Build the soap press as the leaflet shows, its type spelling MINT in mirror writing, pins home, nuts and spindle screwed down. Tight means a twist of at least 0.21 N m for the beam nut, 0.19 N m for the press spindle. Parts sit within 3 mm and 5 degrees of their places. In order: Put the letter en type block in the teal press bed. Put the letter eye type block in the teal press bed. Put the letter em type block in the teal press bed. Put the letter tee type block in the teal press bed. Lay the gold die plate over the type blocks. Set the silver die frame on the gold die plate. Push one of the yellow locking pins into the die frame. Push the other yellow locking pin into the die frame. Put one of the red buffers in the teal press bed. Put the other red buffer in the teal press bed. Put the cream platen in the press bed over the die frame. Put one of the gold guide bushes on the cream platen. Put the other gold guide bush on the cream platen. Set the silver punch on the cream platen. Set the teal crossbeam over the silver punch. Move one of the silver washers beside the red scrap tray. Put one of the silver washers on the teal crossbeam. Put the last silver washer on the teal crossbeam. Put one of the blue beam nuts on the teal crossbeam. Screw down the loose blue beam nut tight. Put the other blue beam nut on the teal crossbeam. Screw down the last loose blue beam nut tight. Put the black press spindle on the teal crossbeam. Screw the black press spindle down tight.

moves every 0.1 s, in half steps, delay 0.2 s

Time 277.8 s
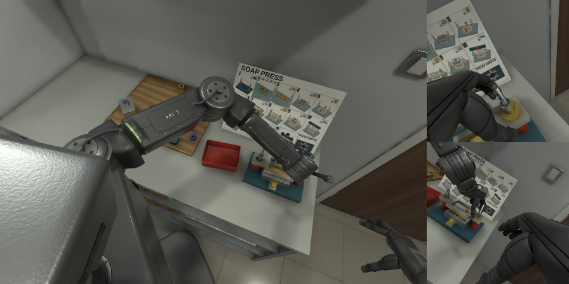C557 R593625261479596519532488594081t513490603i518589604m503590605r489590602l476588586e559609170 L587658324528595488461500408057t513496605i520427605m505427605r492466555l482467550e503592343

L413474597499508499500e409472581
L404478605500508500500e393478582
L400484609500508500500e385482576
L400488609500508500500e378488569
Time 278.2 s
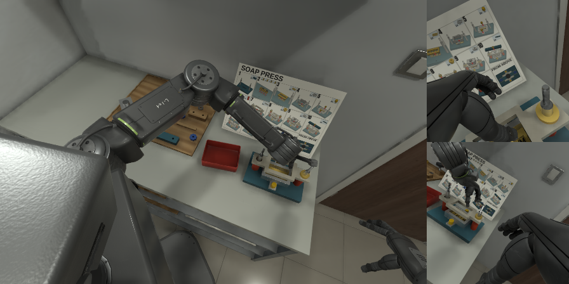C557 R593625261479596519532488594081t513490603i518589604m503590605r489590602l476588586e559609170 L577654336528595487458500409057t513496605i520427605m505426605r492466555l482467550e493588353

L397488609500508500500e377492559
L397488609500508500500t500497500i500503500m500503500e371494551
L396490608t500495500i500506500m500505500e373496541
L397490606499506501500m500505500e375500531
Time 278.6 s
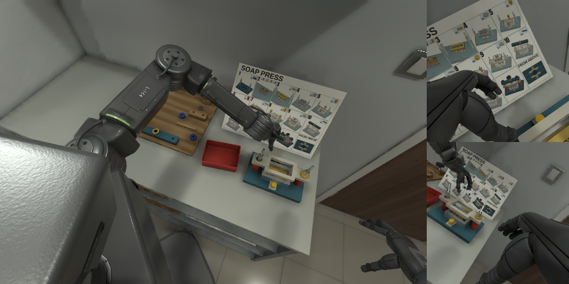C557 R593625261479596519532488594081t513490603i518589604m503590605r489590602l476588586e559609170 L562653354528595486454500411056t513495605i520427605m505427605r492466555l482467550e475585365

L396496605t500496500i500504500m500504500e375504522
L396500608t500498500i500501500m500501500e378508514
L393504605500500500500t500492499i500504500m500504499r500500499l500500499e387512506
L391506603t500499500i500501500m500501500r500500501l500500501e390516500
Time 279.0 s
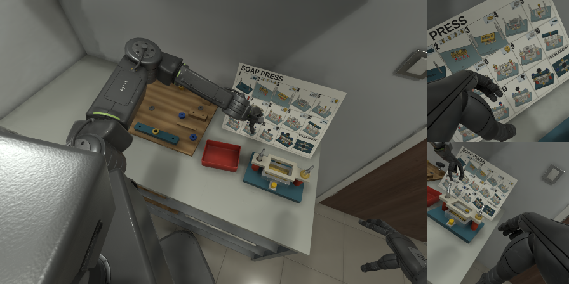C557 R593625261479596519532488594081t513490603i518589604m503590605r489590602l476588586e559609170 L546651371527595484452500412045t513490605i520433605m505432605r492466555l482467550e454585371

L390510602500496500500t500493500i500504500m500504500r500500499l500500499e394518493
L389512603500494500500t500502500i500499500m500499500r500500501l500500501e403518488
L389512603501490501500m500499500
L390512602501488501500
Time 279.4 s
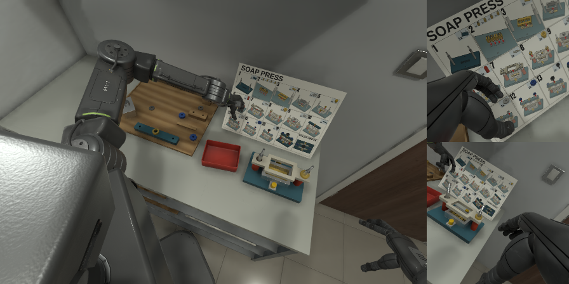C557 R593625261479596519532488594081t513490603i518589604m503590605r489590602l476588586e559609170 L530653387528595484452499412037t513485604i520436605m505435605r492466555l482467550e436587372

L393514599500486500500
L393516599501486499500
L390518599501482499500
L389520601503480500500
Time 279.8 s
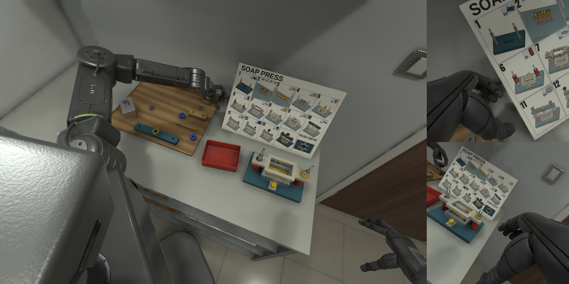C557 R593625261479596519532488594081t513490603i518589604m503590605r489590602l476588586e559609170 L513655404528595486458499409042t513488604i520434605m505434605r492466556l482467550e422590369

L389522601501476501500
L390524599501474501500
L393524599501470501500
L396522599500468500500
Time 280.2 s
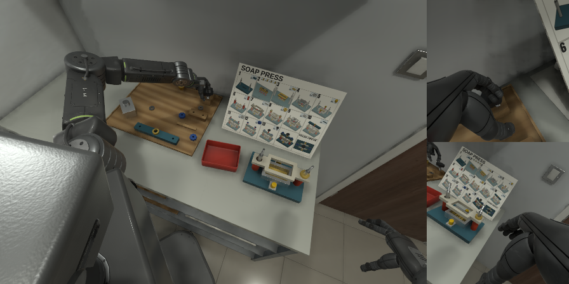C557 R593625261479596519532488594081t513490603i518589604m503590605r489590602l476588586e559609170 L497658420530595489467500405042t513488604i520434605m505433605r492466556l482467550e414593366

L396524599500466500500
L397526601501464501500
L403530601503462500500
L409534598503460500500
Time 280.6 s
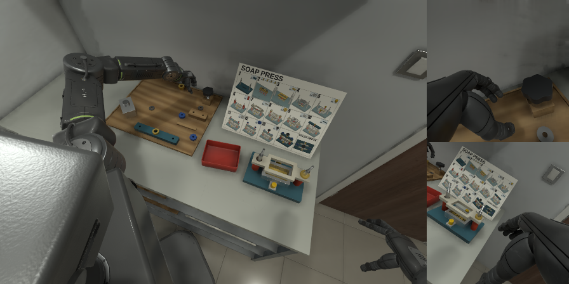C557 R593625261479596519532488594081t513490603i518589604m503590605r489590602l476588586e559609170 L481662436531595494484499401042t513488604i520434605m505433605r492466556l482467550e413593366

L424540586503462500500
L440544571501468501500
L462542547501476501500
L480536528501484501500
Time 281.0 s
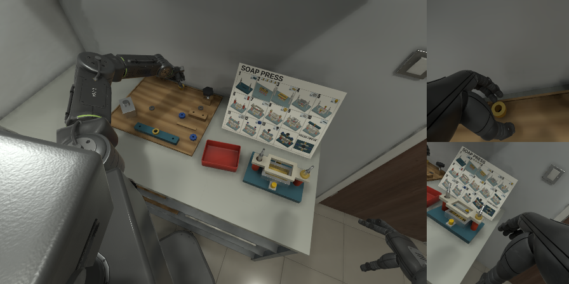C557 R593625261480596519532488594081t513490603i518589604m503590605r489590602l476588586e559609170 L467668451532595500504499400042t513488604i520434605m505433605r492466556l482467550e419594368

L491524511
hold
hold
L499500499
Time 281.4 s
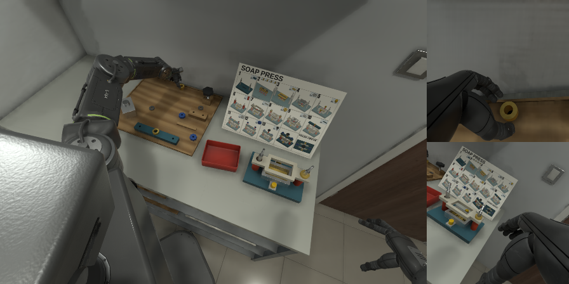C557 R593625262479596519532488594081t513490603i518589604m503590605r489590602l476588586e559609170 L464674456531595503512499401042t513488604i520434605m505433605r492466556l482467550e426597370

hold
hold
hold
hold
hold
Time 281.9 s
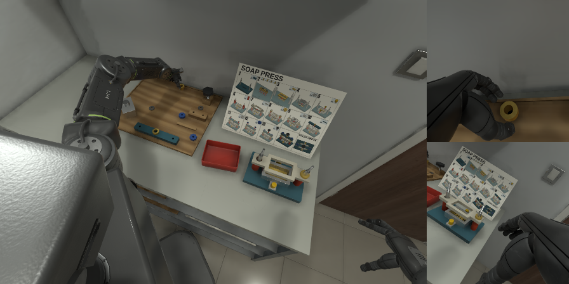C557 R593625261479596519532488594081t513490603i518589604m503590605r489590602l476588586e559609170 L464675456531595504513500401042t513488604i520434605m505433605r492466556l482467550e427598370

L500496494
L502496493
hold
hold
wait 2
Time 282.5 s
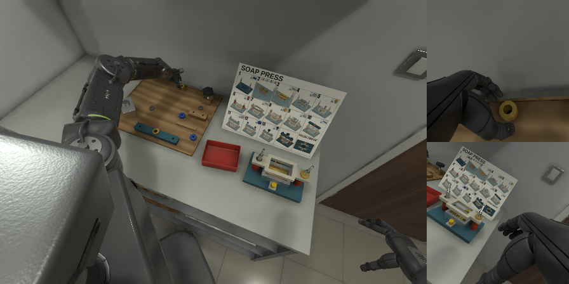C557 R593625261479596519532488594081t513490603i518589604m503590605r489590602l476588586e559609170 L464674456531595504513500401042t513488604i520434605m505433605r492466556l482467550e427597370

L504504504501500501500
L508512509
L510518510
L508524506
L503524503
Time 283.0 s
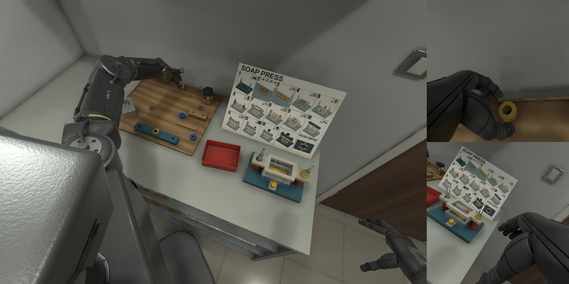C557 R593625261479596519532488594081t513490603i518589604m503590605r489590602l476588586e559609170 L464675457531595504513500401042t513488604i520434605m505433605r492466556l482467550e428598370

L500520500t500497500i500503500m500503500
L499514499t500491500i500508500m500508500
L499508499t500488500i500512500m500512500
Lt500498500i500501500m500501500
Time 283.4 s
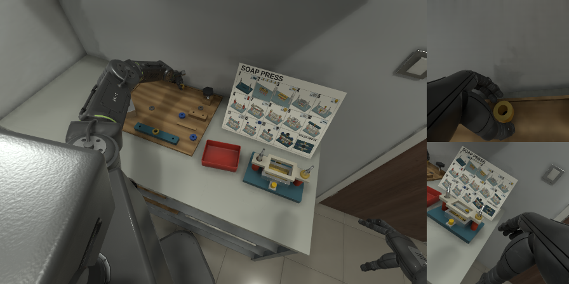C557 R593625261479596519532488594081t513490603i518589604m503590605r489590602l476588586e559609170 L465679458531595504512500401041t513488604i520434605m505434605r492466556l482467550e432602370

Lt500493499i500502499m500502499r500500499l500500498
Lt501485496i499506498m500505497r500500497
Lt502480494i499509498m499509497l501500498
Lt502482495i499509498r500500498l501499498
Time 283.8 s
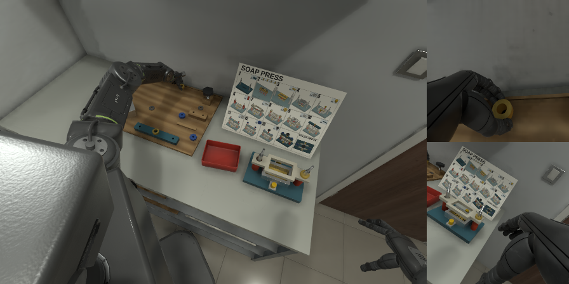C557 R593625261479596519532488594081t513490603i518589604m503590605r489590602l476588586e559609170 L465680458531595504513500401029t513481604i520440605m505440605r492466556l482467550e433603370

Lt502482495i499511498m500510498r500500498
Lm500509497r500500498l500500498
L500490494r500500498l500500498
L504480490500504500500r500500498
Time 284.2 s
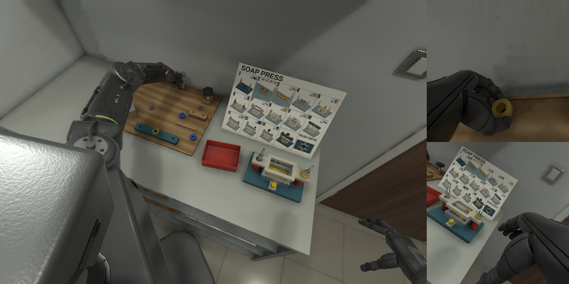C557 R593625261479596519532488594081t513490603i518589604m503590605r489590602l476588586e559609170 L465680458531595504513500401025t513479604i520441605m505442605r492466552l483466547e434603370

L515470472500512500500
L529464450500522500500r500500498l500500498
L547460422500532500500
L563456401500538500500
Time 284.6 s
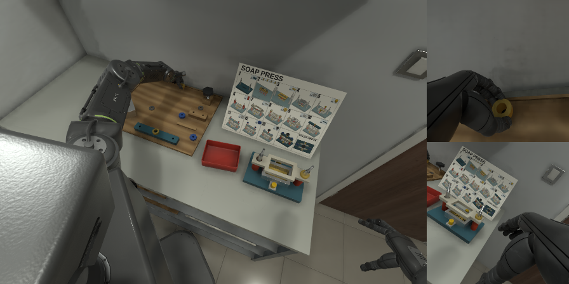C557 R593625262479596519532489594081t513490603i518589604m503590605r489590602l476588586e559609170 L466679457530595504511500401025t513479604i520441605m505442605r492466550l482466545e432601370

L575454384501542499500r499499499l500499499
L578454376500542497500
L578456373500542497500
L578458373499542499500
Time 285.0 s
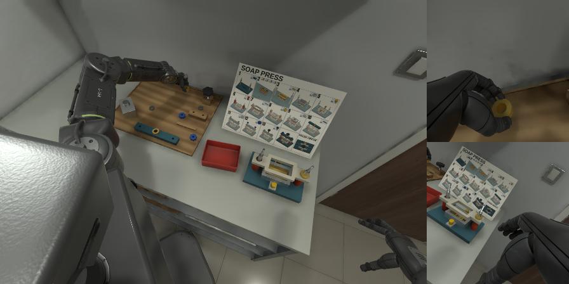C557 R593625261479596519532488594081t513490603i518589604m503590605r489590602l476588586e559609170 L474673444530595498493500400025t513479604i520441605m505442605r492466548l482466544e420595368

L577460375499542499500t501481494r500499499l500499499
L577460375499542499500
L575458376499542499500
L577456375500542500500
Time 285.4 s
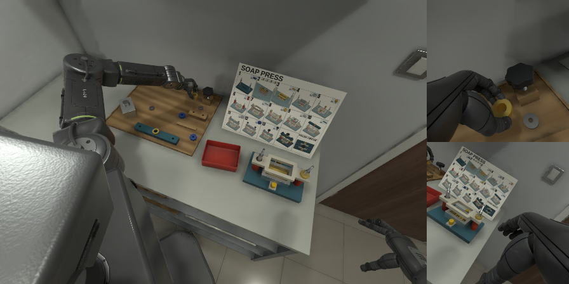C557 R593625261479596519532488594081t513490603i518589604m503590605r489590602l476588586e559609170 L486667425529595492472501404025t513479604i520441605m505442605r491465548l482465543e411594365

L575456376500540500500
L575456376499538499500
L577456377499534499500
L578456379499530499500
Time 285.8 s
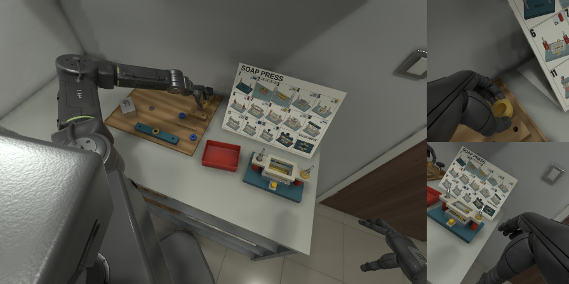C557 R593625261479596519532488594081t513490603i518589604m503590605r489590602l476588586e559609170 L498661406527595486452501412025t512479604i520441605m505442605r491465547l482465542e409593364

L579454383500524500500
L579454383499518501500
L581452385
Re501498501 L583452385499506499500t502482495i498511497m500508498r500499500e576486527
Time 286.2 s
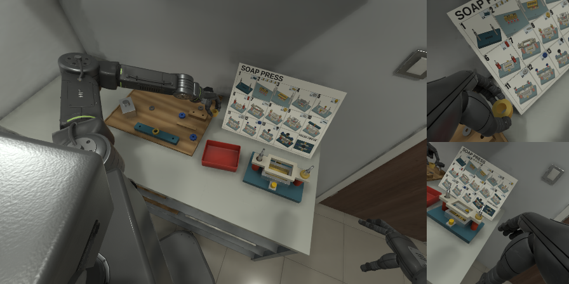C557 R593625261479596519532488594081t513490603i518589604m503590605r489590602l476588586e559609170 L510654388525595482438501421025t512479604i520441605m505442605r491465547l482465542e412593365

L586452387
L590454392
L592456393500498500500
L595458391500496500500
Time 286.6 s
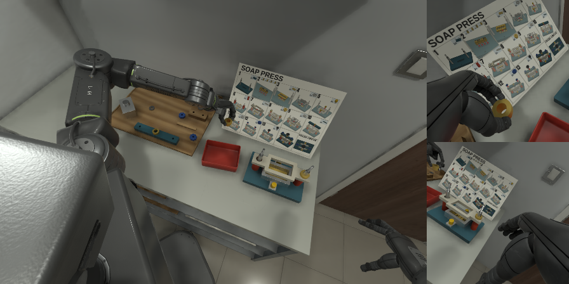C557 R593625261479596519532489594081t513490603i518589604m503590605r489590602l476588586e559609170 L523647370524595480435501424025t512479604i520441605m505442605r492464547l482465542e422591369

L592462390500494500500e638474506
L589464393499492499500e640472496
L579470406e629474488
L567478422501494499500
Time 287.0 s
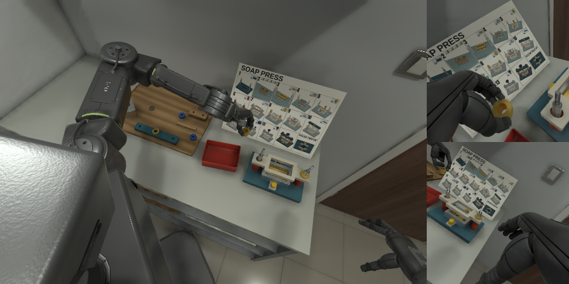C557 R593625261479596519532488594081t513490603i518589604m503590605r489590602l476588586e559609170 L537641353524595481436501423025t512479604i520441605m505442605r492464547l482465542e441588372

L545494446501496499500
L526506467
L510508485
L503506494
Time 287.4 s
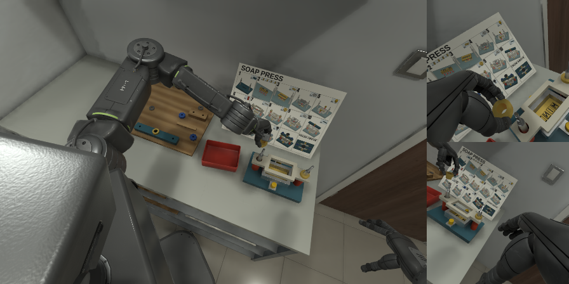C557 R593625261479596519532488594081t513490603i518589604m503590605r489590602l476588586e559608170 L548637340524595482439501421025t512479604i520441605m505442605r492464547l482465542e459584370

hold
hold
hold
hold
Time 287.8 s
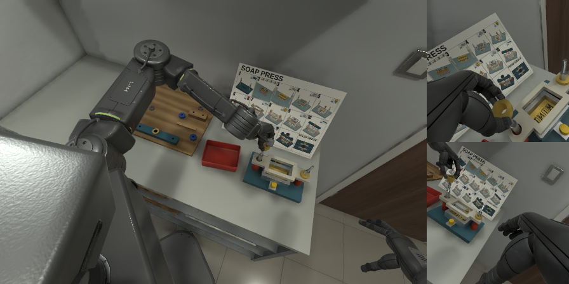C557 R593625261479596519532488594081t513490603i518589604m503590605r489590602l476588586e559608170 L550638339525595482439501421025t512479604i520441605m505442605r492464547l482465542e462585369

hold
L496498501
L496500501500498500500t503481494
L496500501
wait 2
